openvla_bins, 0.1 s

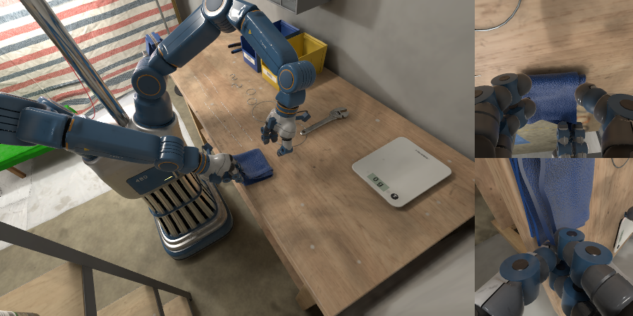R -4 50 695, 75 28 60, 63 -57 -53, 0, tips 0 -4 116, 17 9 120, -18 2 117. L 121 -45 711, -11 71 69, 40 67 -63, 40, tips 0 32 116, 15 -30 117, -15 -30 117. Camera 642, -14 -59 -80

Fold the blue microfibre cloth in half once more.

125 129 126 129 132 124 0 128 128 128 128 128 128 128 128 128 128 128 128 128 128 128 90 128 128 128 128 128 128 128 128 128
